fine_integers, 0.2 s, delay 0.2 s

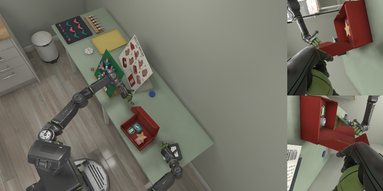R 691 -231 1023, 75 39 -53, -46 89 0, 70, tips 15 -12 123, 15 103 125, 6 44 75, -10 40 66, -21 39 59. L 689 231 1024, 70 -48 -53, 57 82 0, 71, tips 15 12 123, 15 -104 124, 6 -43 74, -10 -40 66, -21 -39 60. Base. Camera 224 -346 2444, 34 34 -88, 82 -57 10
69075,-23067,102323,-5012,20798,2845,7050,1496,-1239,12291,1540,10263,12474,610,4359,7459,-983,4024,6620,-2142,3935,5945,68869,23064,102397,6405,20502,-3558,7088,1507,1217,12302,1481,-10407,12420,592,-4333,7440,-1000,-3997,6615,-2133,-3902,5972,0,0,0

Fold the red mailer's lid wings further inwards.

69326,-21884,102280,-5175,20777,2946,7049,1488,-1240,12327,1543,10534,12371,593,4310,7488,-984,4035,6567,-2129,3934,5948,68635,22475,102435,6271,20550,-3483,7089,1489,1211,12326,1447,-10688,12339,587,-4401,7436,-1003,-4004,6572,-2086,-3910,5908,2,0,-3
